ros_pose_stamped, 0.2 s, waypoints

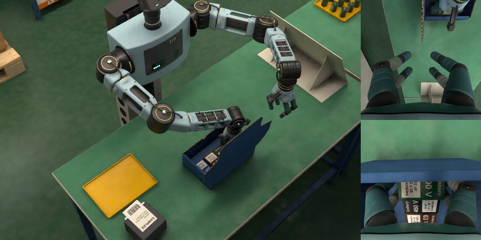R 468 77 823, 0 5 -100, 100 1 0, 76, tips 18 -46 131, 19 47 132, -19 47 131, -19 -46 131. L 564 217 1062, 0 0 -100, -100 0 0, 36, tips 19 26 131, 19 -26 131, -19 -26 131, -19 26 131. Base. Camera 1189 -815 2500, -47 39 -80, 65 76 -1
right_pose: {position: {x: 0.4684, y: 0.0774, z: 0.8234}, orientation: {x: -0.704, y: -0.709, z: -0.020, w: 0.018}}
right_gripper: {position: 0.0764}
right_thumb: {thumb_x: 0.0184, thumb_y: -0.0459, thumb_z: 0.1313}
right_index: {index_x: 0.0186, index_y: 0.0467, index_z: 0.1317}
right_middle: {middle_x: -0.0186, middle_y: 0.0470, middle_z: 0.1313}
right_ring: {ring_x: -0.0186, ring_y: -0.0456, ring_z: 0.1311}
left_pose: {position: {x: 0.5639, y: 0.2173, z: 1.0620}, orientation: {x: 0.708, y: -0.706, z: 0.001, w: 0.002}}
left_gripper: {position: 0.0362}
left_thumb: {thumb_x: 0.0186, thumb_y: 0.0262, thumb_z: 0.1307}
left_index: {index_x: 0.0186, index_y: -0.0261, index_z: 0.1314}
left_middle: {middle_x: -0.0186, middle_y: -0.0261, middle_z: 0.1309}
left_ring: {ring_x: -0.0186, ring_y: 0.0261, ring_z: 0.1306}
base: {forward: 0.0000, left: 0.0000, turn_left: 0.000}

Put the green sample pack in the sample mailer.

right_pose: {position: {x: 0.4687, y: 0.0785, z: 0.8237}, orientation: {x: -0.704, y: -0.709, z: -0.028, w: 0.023}}
right_gripper: {position: 0.0617}
right_thumb: {thumb_x: 0.0184, thumb_y: -0.0280, thumb_z: 0.1302}
right_index: {index_x: 0.0186, index_y: 0.0173, index_z: 0.1292}
right_middle: {middle_x: -0.0186, middle_y: 0.0172, middle_z: 0.1288}
right_ring: {ring_x: -0.0186, ring_y: -0.0146, ring_z: 0.1271}
left_pose: {position: {x: 0.5640, y: 0.2173, z: 1.0618}, orientation: {x: 0.708, y: -0.706, z: 0.001, w: 0.002}}
left_gripper: {position: 0.0360}
left_thumb: {thumb_x: 0.0186, thumb_y: 0.0266, thumb_z: 0.1306}
left_index: {index_x: 0.0186, index_y: -0.0263, index_z: 0.1315}
left_middle: {middle_x: -0.0186, middle_y: -0.0260, middle_z: 0.1316}
left_ring: {ring_x: -0.0186, ring_y: 0.0261, ring_z: 0.1307}
base: {forward: -0.0001, left: 0.0000, turn_left: 0.000}
